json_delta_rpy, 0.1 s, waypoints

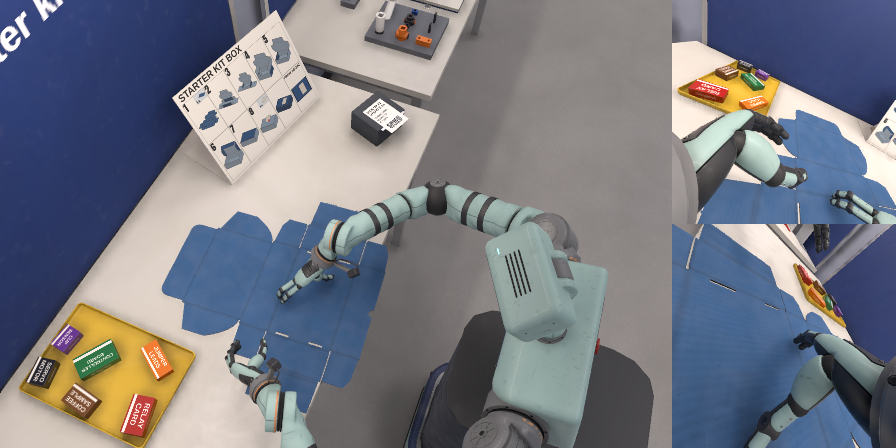R 615 -16 805, 1 1 -100, 64 77 1, 81, tips 13 -31 89, 18 110 90, 3 110 91. L 649 202 933, 27 -87 -41, -89 -39 24, 47, tips 13 -11 104, 18 -70 105, 4 -71 105. Base. Camera 321 509 2137, 19 -47 -86, -92 -38 0

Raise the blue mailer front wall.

{"right": {"position": {"x": 1.9, "y": 1.5, "z": -8.2}, "rotation": {"roll": 0.1, "pitch": -0.1, "yaw": -0.6}, "thumb": {"thumb_x": -0.1, "thumb_y": -0.1, "thumb_z": -0.1}, "index": {"index_x": -0.8, "index_y": 0.5, "index_z": 0.3}, "middle": {"middle_x": -0.1, "middle_y": 0.2, "middle_z": -0.1}}, "left": {"position": {"x": -18.1, "y": -6.1, "z": -6.7}, "rotation": {"roll": 8.7, "pitch": -8.0, "yaw": -3.0}, "grip": 0.62, "thumb": {"thumb_x": 0.1, "thumb_y": 2.5, "thumb_z": 0.1}, "index": {"index_x": 0.0, "index_y": -1.0, "index_z": 0.0}, "middle": {"middle_x": 0.0, "middle_y": -0.6, "middle_z": 0.1}}, "base": {"forward": -0.1, "left": 0.3, "turn_left": 0.0}}
